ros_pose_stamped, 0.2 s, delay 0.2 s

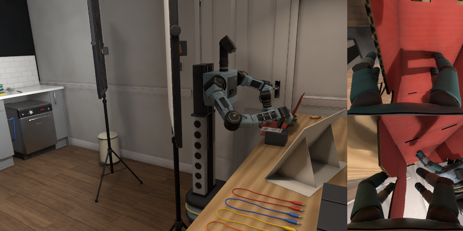R 477 34 895, -3 90 -43, -95 11 28, 44, tips 19 -30 131, 19 30 131, -19 30 131, -19 -30 131. L 351 133 822, 18 -1 -98, 98 -2 18, 112, tips 19 66 131, 19 -66 131, -19 -66 131, -19 66 131. Base. Camera 742 -1769 1392, -52 82 -25, 85 53 -4
right_pose: {position: {x: 0.4767, y: 0.0335, z: 0.8949}, orientation: {x: -0.507, y: 0.677, z: 0.436, w: 0.307}}
right_gripper: {position: 0.0438}
right_thumb: {thumb_x: 0.0188, thumb_y: -0.0301, thumb_z: 0.1311}
right_index: {index_x: 0.0186, index_y: 0.0299, index_z: 0.1308}
right_middle: {middle_x: -0.0186, middle_y: 0.0299, middle_z: 0.1308}
right_ring: {ring_x: -0.0186, ring_y: -0.0300, ring_z: 0.1310}
left_pose: {position: {x: 0.3506, y: 0.1334, z: 0.8221}, orientation: {x: 0.713, y: 0.695, z: 0.062, w: 0.065}}
left_gripper: {position: 0.1117}
left_thumb: {thumb_x: 0.0185, thumb_y: 0.0661, thumb_z: 0.1311}
left_index: {index_x: 0.0186, index_y: -0.0659, index_z: 0.1312}
left_middle: {middle_x: -0.0186, middle_y: -0.0658, middle_z: 0.1307}
left_ring: {ring_x: -0.0186, ring_y: 0.0659, ring_z: 0.1309}
base: {forward: 0.0000, left: 0.0000, turn_left: 0.000}

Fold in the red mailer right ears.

right_pose: {position: {x: 0.4802, y: 0.0294, z: 0.8968}, orientation: {x: -0.505, y: 0.681, z: 0.435, w: 0.303}}
right_gripper: {position: 0.0442}
right_thumb: {thumb_x: 0.0188, thumb_y: -0.0297, thumb_z: 0.1312}
right_index: {index_x: 0.0186, index_y: 0.0302, index_z: 0.1309}
right_middle: {middle_x: -0.0186, middle_y: 0.0302, middle_z: 0.1308}
right_ring: {ring_x: -0.0186, ring_y: -0.0304, ring_z: 0.1314}
left_pose: {position: {x: 0.3501, y: 0.1341, z: 0.8146}, orientation: {x: 0.715, y: 0.696, z: 0.047, w: 0.050}}
left_gripper: {position: 0.1006}
left_thumb: {thumb_x: 0.0180, thumb_y: 0.0615, thumb_z: 0.1332}
left_index: {index_x: 0.0186, index_y: -0.0658, index_z: 0.1307}
left_middle: {middle_x: -0.0186, middle_y: -0.0657, middle_z: 0.1307}
left_ring: {ring_x: -0.0186, ring_y: 0.0595, ring_z: 0.1338}
base: {forward: -0.0002, left: -0.0002, turn_left: 0.000}
